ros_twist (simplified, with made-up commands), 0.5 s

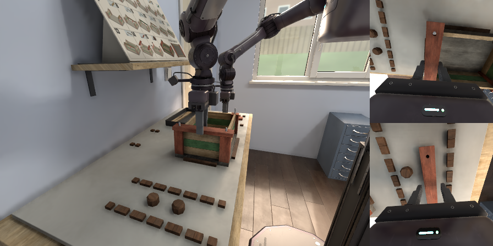R 471 -217 45, 0 0 -100, 9 -100 0, 48. L 431 239 124, 0 1 -100, 9 -100 -1, 33. Camera 251 702 323, 43 -83 -34, -89 -45 -3

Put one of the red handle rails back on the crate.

right_twist: {linear: {x: 0.000, y: 0.000, z: 0.000}, angular: {x: 0.00, y: 0.00, z: 0.00}}
right_gripper: {position: 0.048}
left_twist: {linear: {x: 0.002, y: 0.000, z: -0.005}, angular: {x: 0.00, y: 0.00, z: 0.00}}
left_gripper: {position: 0.000}
